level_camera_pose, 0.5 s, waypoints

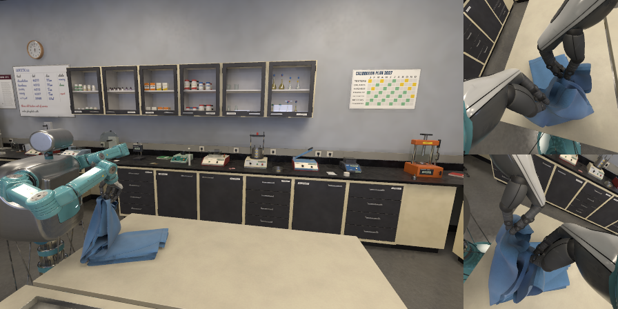R -659 468 1124, -34 93 -12, 34 25 91, 0, tips 21 38 124, 21 54 125, 6 44 124. L -726 462 1175, -22 88 -43, -81 -41 -41, 0, tips 8 -43 122, 21 -45 124, 4 -58 124. Base. Camera 778, 0 18 98, 100 -1 0
R335617531466593488534525591000t500500500i500500500m500500500 L318615544478588457419459459000t500500500i500500500m500500500 B500500500

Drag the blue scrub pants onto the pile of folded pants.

R356638528464593509580525555000t498525488i498482491m500493495 L349637553483593468405476480000t510477489i498517492m500507497
